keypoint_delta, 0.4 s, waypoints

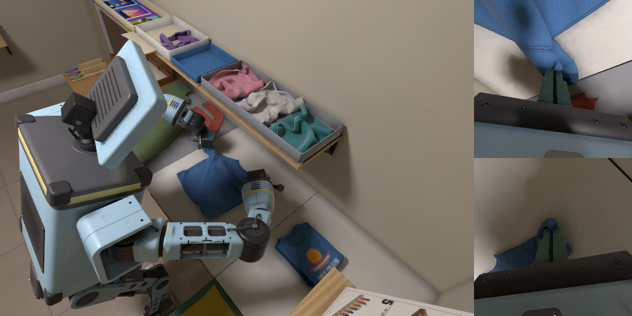R 156 1032 669, 24 95 20, 6 20 -98, 3. L -111 1033 984, 24 95 20, -95 19 23, 3. Base. Camera 1831, 3 75 66, 100 -3 0

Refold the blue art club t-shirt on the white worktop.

R513506515518492509518492518 L514506515521492512512491514 B500500500
